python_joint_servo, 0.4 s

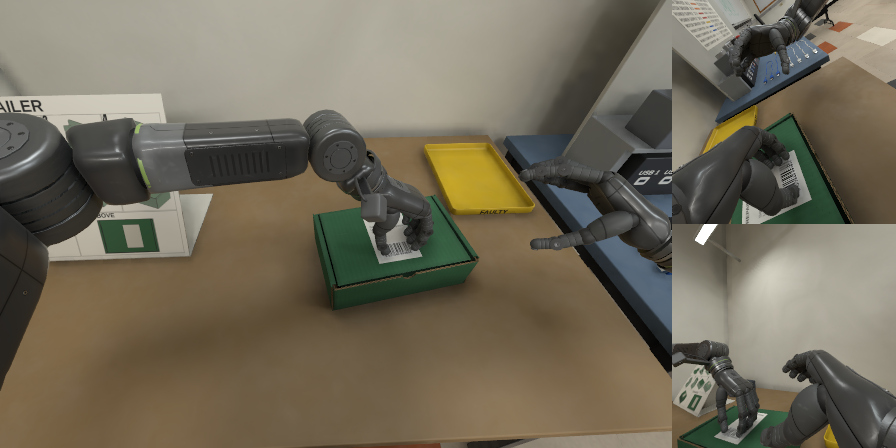R joints 114 90 -120 108 23 38 101, 467 -284 971, 20 90 -38, 75 11 65, 83, tips 15 -2 124, 21 96 126, 4 95 126, -13 97 122, -28 97 106. L joints 107 15 -98 89 104 -46 -3, 482 -109 872, -8 -4 -100, -26 97 -2, 36, tips 15 -21 124, 21 -73 125, 4 -72 125, -12 -73 122, -28 -75 110. Torso joints 180. Base. Head 0 37. Camera 162 -2 1262, 69 0 -73, 0 -100 0
right.servo_j([1.995, 1.576, -2.090, 1.892, 0.394, 0.669, 1.756])
right.gripper.move(0.083)
right.move_thumb(0.015, -0.002, 0.124)
right.move_index(0.021, 0.096, 0.126)
right.move_middle(0.004, 0.095, 0.126)
right.move_ring(-0.013, 0.097, 0.122)
right.move_little(-0.028, 0.097, 0.106)
left.servo_j([1.870, 0.261, -1.706, 1.554, 1.818, -0.807, -0.054])
left.gripper.move(0.036)
left.move_thumb(0.015, -0.021, 0.124)
left.move_index(0.021, -0.073, 0.125)
left.move_middle(0.004, -0.072, 0.125)
left.move_ring(-0.012, -0.073, 0.122)
left.move_little(-0.028, -0.075, 0.110)
torso.move(0.180)
base.move(0.000, 0.000, 0.000)
head.move(0.001, 0.645)

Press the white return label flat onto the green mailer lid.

right.servo_j([1.996, 1.580, -2.088, 1.896, 0.390, 0.666, 1.759])
right.move_index(0.021, 0.095, 0.125)
right.move_middle(0.004, 0.096, 0.126)
left.servo_j([1.937, 0.321, -1.665, 1.620, 1.842, -0.858, -0.008])
left.gripper.move(0.066)
left.move_thumb(0.015, -0.003, 0.124)
left.move_index(0.021, -0.088, 0.125)
left.move_middle(0.004, -0.091, 0.126)
left.move_ring(-0.012, -0.087, 0.122)
left.move_little(-0.027, -0.088, 0.109)
base.move(0.000, 0.000, -0.001)
